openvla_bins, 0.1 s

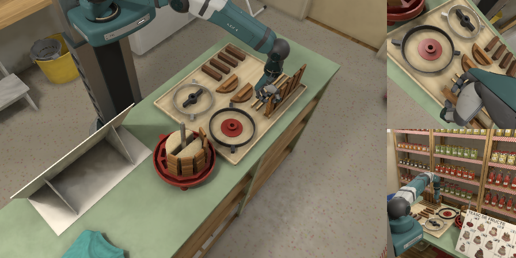R 303 -100 1154, 49 77 42, -59 -7 81, 11, tips 18 28 106, 18 65 107, 6 43 68. Base. Camera 992, 0 -56 -83

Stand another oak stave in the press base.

125 127 127 129 126 129 0 128 129 128 128 128 128 128 128 128 128 128 128
